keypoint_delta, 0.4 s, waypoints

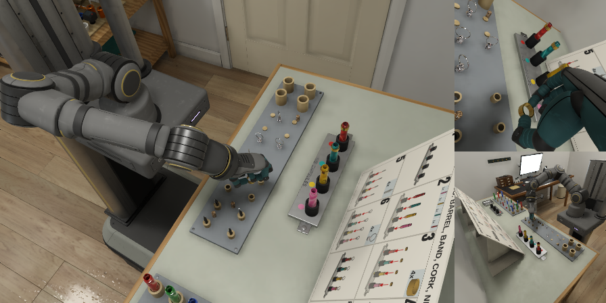R -31 713 438, 0 100 0, 96 0 28, 6, tips 14 25 90, 15 51 91, 5 36 59. Base. Camera 1636, -9 80 59, 99 12 0

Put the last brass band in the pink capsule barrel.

R591469467506501510495501492t501504499i501496499m500500496 B500500500
